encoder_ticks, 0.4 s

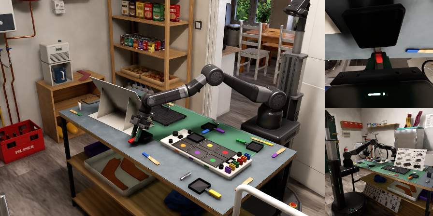R joints 29 73 27 18 55 140, 789 -407 43, 49 2 -87, -7 100 -2, 19. Torso joints 445. Base. Camera 1712 746 875, -64 -65 -40, -71 70 1
2375,2883,2358,2253,2672,3640,19,445,0,0,2048

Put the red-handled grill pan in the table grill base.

2329,2753,2559,2182,2671,3445,0,445,0,0,2048
